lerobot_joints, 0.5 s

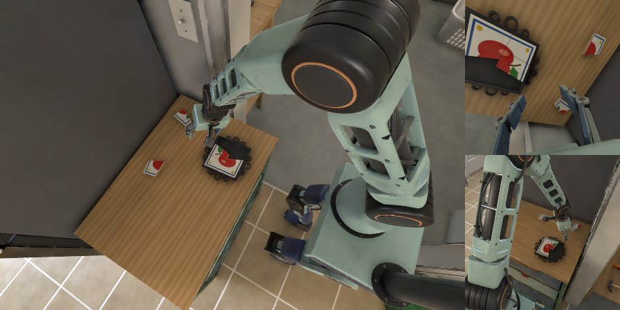R joints -14 32 -21 118 45 15 3, 544 -40 74, 34 -2 -94, 70 68 23, 84. Torso joints 402. Base. Camera 248 239 775, 22 -33 -92, -88 -48 -3
{"j1.pos": -13.5, "j2.pos": 32.1, "j3.pos": -21.4, "j4.pos": 118.5, "j5.pos": 44.6, "j6.pos": 15.4, "j7.pos": 3.2, "grip.pos": 61, "t1.pos": 401.6, "forward.pos": 0.0, "left.pos": 0.0, "turn_left.pos": 0.0}

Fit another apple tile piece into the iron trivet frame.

{"j1.pos": -19.2, "j2.pos": 50.1, "j3.pos": -38.8, "j4.pos": 92.9, "j5.pos": 49.7, "j6.pos": 37.8, "j7.pos": 49.4, "grip.pos": 61, "t1.pos": 401.6, "forward.pos": -0.2, "left.pos": 0.1, "turn_left.pos": 0.0}
